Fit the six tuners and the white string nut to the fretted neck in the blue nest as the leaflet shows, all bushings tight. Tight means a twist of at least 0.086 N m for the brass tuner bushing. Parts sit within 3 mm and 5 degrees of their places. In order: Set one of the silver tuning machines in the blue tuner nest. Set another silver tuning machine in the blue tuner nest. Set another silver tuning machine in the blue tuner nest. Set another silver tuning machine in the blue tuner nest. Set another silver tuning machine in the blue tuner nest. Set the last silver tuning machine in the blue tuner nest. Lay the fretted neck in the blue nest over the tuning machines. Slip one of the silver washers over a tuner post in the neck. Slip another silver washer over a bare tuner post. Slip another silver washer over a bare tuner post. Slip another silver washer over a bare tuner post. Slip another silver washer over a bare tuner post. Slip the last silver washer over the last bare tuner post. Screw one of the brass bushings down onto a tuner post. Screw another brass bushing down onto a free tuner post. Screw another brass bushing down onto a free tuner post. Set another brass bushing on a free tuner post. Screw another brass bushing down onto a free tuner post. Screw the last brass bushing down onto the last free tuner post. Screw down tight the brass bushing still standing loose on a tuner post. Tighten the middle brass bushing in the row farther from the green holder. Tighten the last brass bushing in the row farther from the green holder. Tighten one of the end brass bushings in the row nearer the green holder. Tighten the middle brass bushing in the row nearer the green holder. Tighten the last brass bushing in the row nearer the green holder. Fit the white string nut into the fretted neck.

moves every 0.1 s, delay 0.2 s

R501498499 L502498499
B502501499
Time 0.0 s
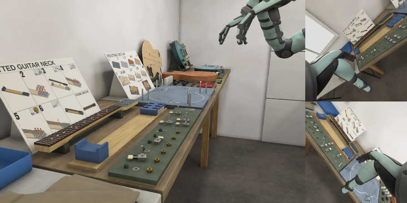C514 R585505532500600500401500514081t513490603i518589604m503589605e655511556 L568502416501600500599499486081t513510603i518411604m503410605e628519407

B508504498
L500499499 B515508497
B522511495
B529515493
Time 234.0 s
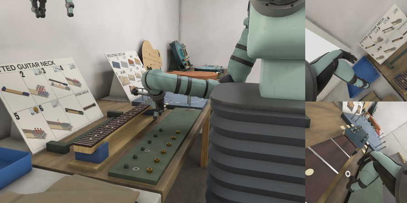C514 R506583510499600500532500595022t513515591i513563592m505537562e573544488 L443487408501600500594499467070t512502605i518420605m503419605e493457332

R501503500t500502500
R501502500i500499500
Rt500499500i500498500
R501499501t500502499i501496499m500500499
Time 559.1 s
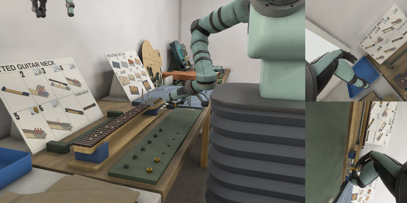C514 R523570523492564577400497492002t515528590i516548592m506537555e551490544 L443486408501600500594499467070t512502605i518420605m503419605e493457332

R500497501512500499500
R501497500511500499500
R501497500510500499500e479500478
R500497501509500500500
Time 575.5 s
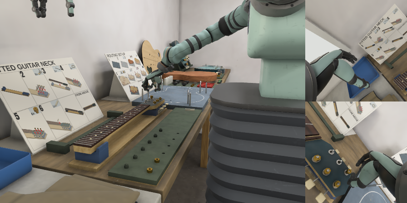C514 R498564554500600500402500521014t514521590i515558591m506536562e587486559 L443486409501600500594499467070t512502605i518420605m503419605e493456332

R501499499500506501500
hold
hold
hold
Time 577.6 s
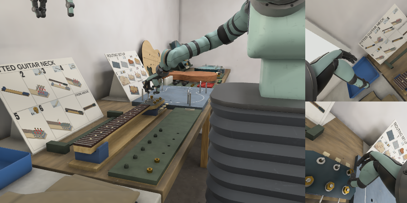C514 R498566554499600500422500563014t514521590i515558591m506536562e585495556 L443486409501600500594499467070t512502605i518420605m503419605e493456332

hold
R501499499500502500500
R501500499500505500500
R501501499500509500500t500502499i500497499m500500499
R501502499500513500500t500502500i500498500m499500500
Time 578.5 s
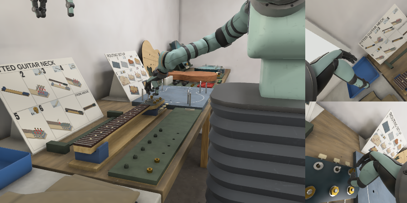C514 R498569554499600500438499578011t514523590i515556591m505536562e581499554 L443486409501600500594499467070t512502605i518420605m503419605e493457332

R501503499i500501500
R501503500i500501500
R501503500t500499500
R501502500
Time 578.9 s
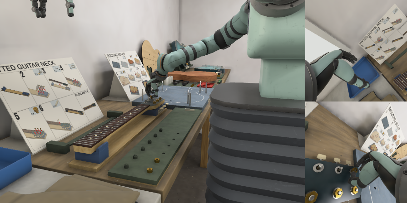C514 R498571554499600500441500580010t514524590i515556591m505536562e581501554 L443486409501600500594499467070t512502605i518420605m503419605e493457332

R501501499
R501501499
hold
R501500500
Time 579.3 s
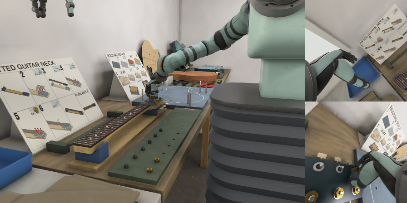C514 R498573554499600500441500580011t514523590i515556591m505536562e580501553 L443486409501600500594499467070t512502605i518420605m503419605e493457332

hold
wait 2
Rt500504500i500496500m501500500
Rt500502500i500498500
hold
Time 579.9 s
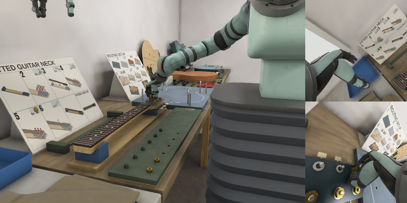C514 R498573554499600500441499580011t514523590i515556591m505536562e581501553 L443486409501600500594499467070t512502605i518420605m503419605e493457332

Rt500499500i500499500
Rt500502499i500497499m500500499
Rt500500501i500498500m499500500
Rt500500501i500499500
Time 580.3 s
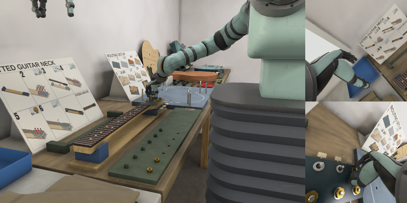C514 R498573554499600500441500580007t514525590i515553591m506536562e580501553 L443486409501600500594499467070t512502605i518420605m503419605e493457332

Rt500502499i500498499m500500499
Rt500504499i500497499m500500497
hold
Ri500498500m500500497
Ri500498500m500500497
Rt500503499
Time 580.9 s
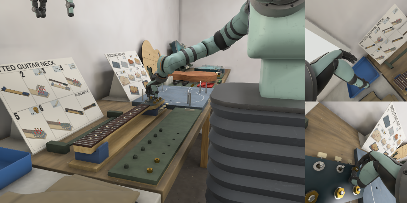C514 R498573554499600500441500580004t514526590i515550590m505536559e580501553 L443486409501600500594499467070t512502605i518420605m503419605e493457332

Rm500500497
Rm500501498
Rt500501499i500499500m500500499
Rt500499500i500501500m500500501
hold
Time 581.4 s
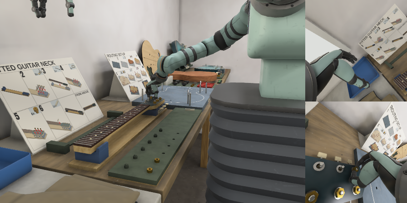C514 R498573554499600500441499580004t514526590i515550591m505537555e580501553 L443486408501600500594499467070t512502605i518420605m503419605e493457332

Rt500498500i500502500
Rt500497500i500503500m500500501
Ri499504500m500500502
Rm500500504
Ri499503501m500500504
Rm500500503
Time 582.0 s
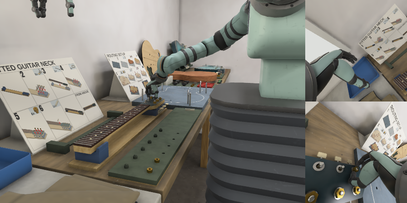C514 R498573554499600500441500580009t514523590i515554591m505536557e580501553 L443486409501600500594499467070t512502605i518420605m503419605e493457332

Rm500500502
hold
Rm500500501
hold
R500498499
R501497499
R501495499
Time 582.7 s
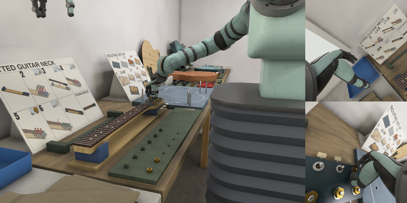C514 R498573554499600500441500580011t514523591i514556592m505536562e580501553 L443486409501600500594499467070t512502605i518420605m503419605e493457332

R501492500
R501490500
R501489499500501500500
R500490497
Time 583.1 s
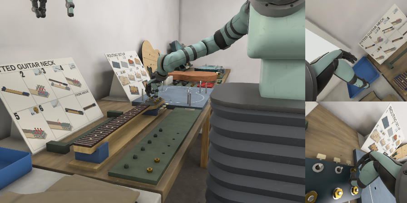C514 R498570554499600500441500580011t514523591i514556592m505536562e581500554 L443486409501600500594499467070t512502605i518420605m503419605e493457332

R499492494500502500500
R497494490500504500500
R496496487500505500500
R496498485500505500500
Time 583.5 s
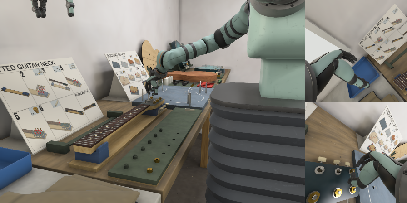C514 R497567552499600500444500583011t514523591i514556592m505536562e579500553 L443486409501600500594499467070t512502605i518420605m503419605e493457332

R496499485500505500500
R497501488500504500500
R499504492500503500500
R500505495
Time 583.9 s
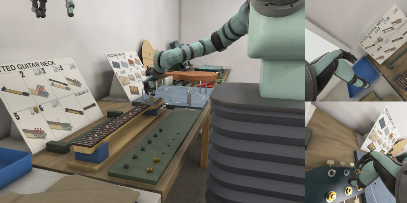C514 R495567546499600500450500586011t514523591i514556592m505536562e576503551 L443486409501600500594499467070t512502605i518420605m503419605e493457332

R500506498
R501507499
R501506499
R501504500
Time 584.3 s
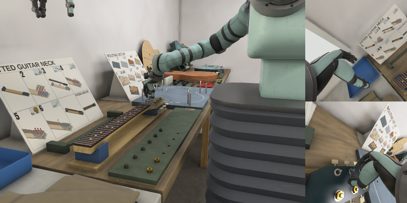C514 R495571544499600500451500587011t514523591i514556592m505536562e575506549 L443486409501600500594499467070t512502605i518420605m503419605e493457332

R501502500
R501501500
hold
hold
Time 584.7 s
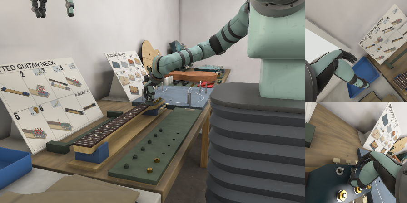C514 R495573545499600500451500587011t514523591i514556592m505536562e575506549 L443486408501600500594499467070t512502605i518420605m503419605e493457332

hold
Rt500501500i500499500
Rt500503499i500497499
Rt500502500i500498500
hold
Rt500503499i500497499m500500499
R501499499t500501500i500499500m500500501
Rt500501499i500498499m500501500
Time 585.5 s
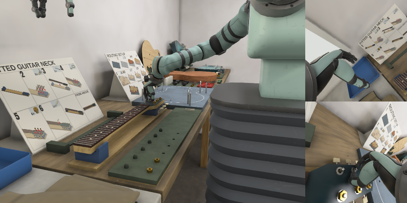C514 R495573545499600500451500587007t514525590i515553591m505536562e575507549 L443486409501600500594499467070t512502605i518420605m503419605e493457332

Rt500500501i500500501m500500501
Rt501500500i500499500
Rt501502499i501497499m500500498
Rt500501500i499500500m500500501
Rt500500501i500501501m500500501
Rm500500501
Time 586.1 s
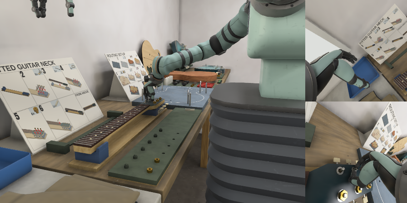C514 R495573544499600500451500587004t515527590i515551591m505536561e574507549 L443486408501600500594499467070t512502605i518420605m503419605e493457332

Ri500501500
hold
Rt500501499i500498499
Rt500503499i500496499m500500498
Rt500501500i500499500m499500500
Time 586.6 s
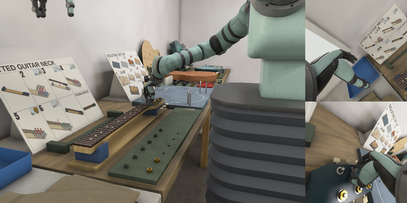C514 R495573544499600500451500587005t515527591i515552591m505536562e574507549 L443486409501600500594499467070t512502605i518420605m503419605e493457332

Rt500503499i500498499m500500499
Rt500503499m500500498
hold
Rm500500497
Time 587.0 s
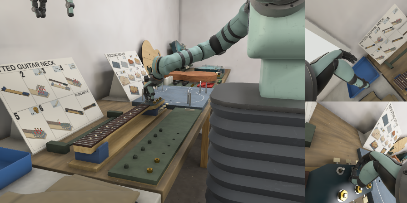C514 R495573544499600500451500587003t515528590i515551591m505536560e574507549 L443486409501600500594499467070t512502605i518420605m503419605e493457332

R502498500m500500497
hold
hold
R501499500
hold
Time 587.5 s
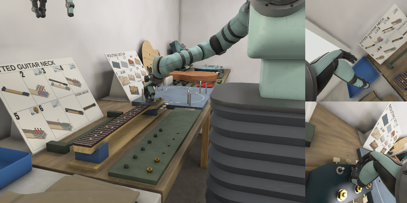C514 R495573545499600500451500587003t515528590i515551591m505536557e575507549 L443486409501600500594499467070t512502605i518420605m503419605e493457332

Rm500501499
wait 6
R501498499
Re498497501
R502499499
hold
hold
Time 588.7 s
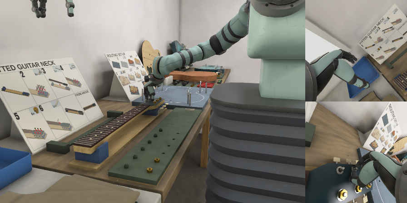C514 R495573544499600500451500587004t515528590i515551591m505537556e574506549 L443486409501600500594499467070t512502605i518420605m503419605e493457332

hold
R501497500
hold
R500497500
hold
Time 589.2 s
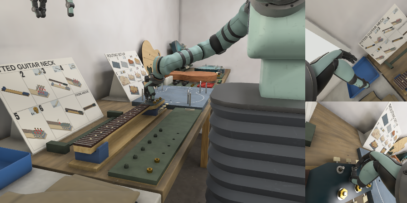C514 R496572544499600500451500587004t515528590i515551591m505537556e575506549 L443486409501600500594499467070t512502605i518420605m503419605e493457332

hold
R501499500
R501500500
hold
hold
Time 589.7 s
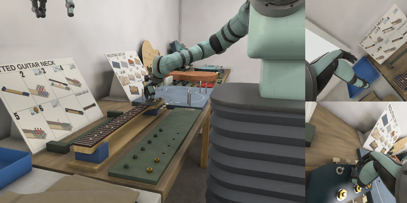C514 R495572544499600500451500587004t515528590i515551591m505537556e574506549 L443486409501600500594499467070t512502605i518420605m503419605e493457332

hold
Rt500501499i500499499
Rt500499500i500499500
Ri500501500
Rt500498500i500502500
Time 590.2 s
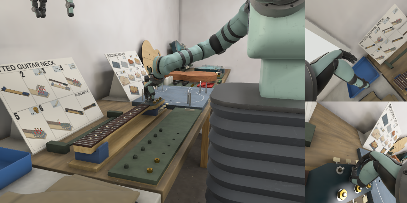C514 R495573544499600500451500587004t515528590i515551591m505537556e574506549 L443486409501600500594499467070t512502605i518420605m503419605e493457332

Rt500496500i500504500m500500501
Rm500499503
Rm500499504
Rm500500504
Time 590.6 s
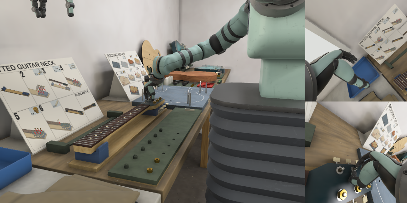C514 R495573544499600500451500587009t515525590i515554591m505537557e574506549 L443486409501600500594499467070t512502605i518420605m503419605e493457332

Rt500499500i500501500m500500503
Rm500500502
Rm500500502
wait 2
R501497500
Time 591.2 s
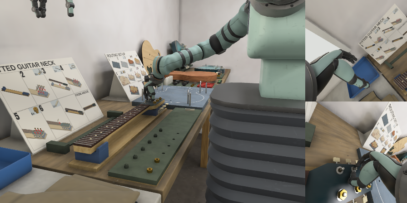C514 R495573544499600500451500587010t515523590i515556591m505537562e574506549 L443486409501600500594499467070t512502605i518420605m503419605e493457332

R501496500
R501494499
R501491499
R501489499500501500500
R501490498
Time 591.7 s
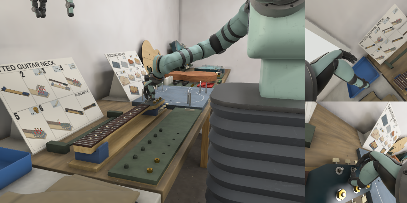C514 R495571544499600500451500587010t515523590i515556591m505537562e575505550 L443486409501600500594499467070t512502605i518420605m503419605e493457332

R499492495500502500500
R498493492500504500500
R496495489500506500500
R495497486500507500500
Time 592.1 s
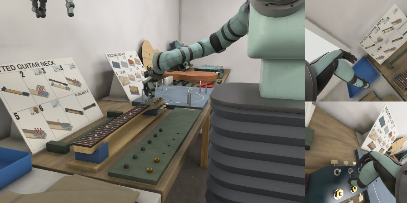C514 R495568543499600500453500588010t515523590i515556591m505537562e573505550 L443486409501600500594499467070t512502605i518420605m503419605e493457332

R495499485500507500500
R495501487500507500500
R497502490500505500500
R499504493501503500500
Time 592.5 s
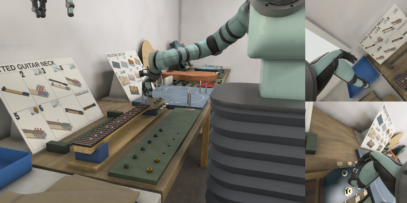C514 R492567537499600500463500593011t515523590i515556591m505537562e568508545 L443486408501600500594499467070t512502605i518420605m503419605e493457332

R500506496
R501506499500501500500
R501505500
R501505500
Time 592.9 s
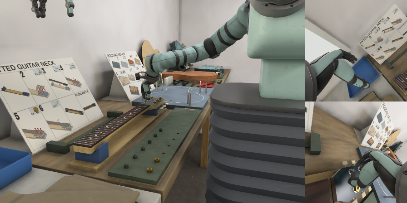C514 R492570535499600500467499594011t515523590i515556591m505537562e566511543 L443486408501600500594499467070t512502605i518420605m503419605e493457332

R501504500
R501502500
hold
R501500500
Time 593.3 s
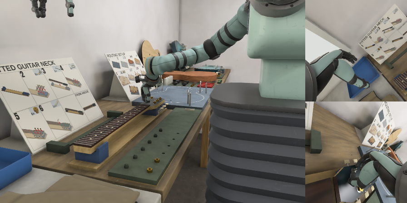C514 R491572535499600500467500595011t515523590i515556591m505537562e566512542 L443486408501600500594499467070t512502605i518420605m503419605e493457332

hold
hold
hold
Rt500501500i499500500
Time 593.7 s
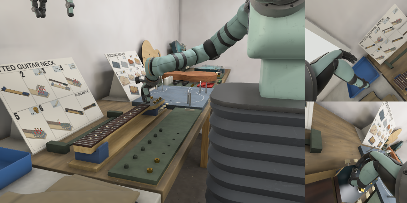C514 R491573535499600500467500595009t515525590i515555591m505537562e566512542 L443486408501600500594499467070t512502605i518420605m503419605e493457332

Rt500503499i500498499m500500499
Rt500502500i500498500m500499500
Rt500501500i500499500m500499500
Rt500502500i500498500m500500498
Rt500500501i500499501m500501500
Rt500499500i500499500
Rt500502499i500498499m500500499
Rt500499500i500499500m500500501
Rt500502499i500498499m500500499
Ri500498500m500500498
Rt500500501i500500501m500500501
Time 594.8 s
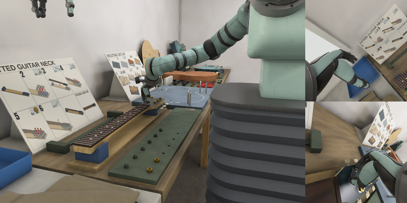C514 R491573535499600500467500595006t515526590i515552591m505537562e566512542 L443486408501600500594499467070t512502605i518420605m503419605e493457332

Rt500502500i500498500m500499500
Rm500500498
Rt500500501i500501500m500500501
Rt500501500i500499500
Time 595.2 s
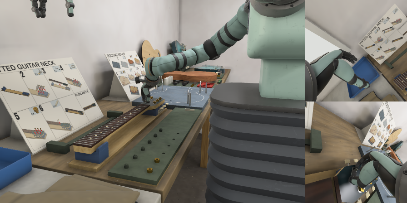C514 R491573535499600500467500595004t515527590i515551591m505536561e566512542 L443486408501600500594499467070t512502605i518420605m503419605e493457332

Rt500502499i500497499m500501500
R501498500t500503499m500500497
R502497500
Rm500500497
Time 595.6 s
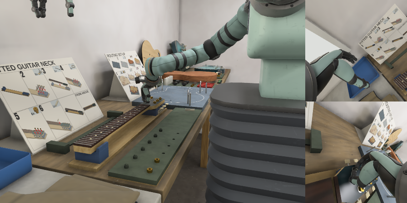C514 R491573535499600500467500595004t515527590i515551591m505537560e566512542 L443486408501600500594499467070t512502605i518420605m503419605e493457332

R502497500m500500497
R502498500
hold
R501500500
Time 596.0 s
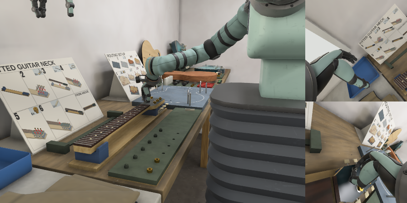C514 R492572535499600500467500595004t515527591i515551591m505537557e567511543 L443486408501600500594499467070t512502605i518420605m503419605e493457332

hold
R501500499
hold
hold
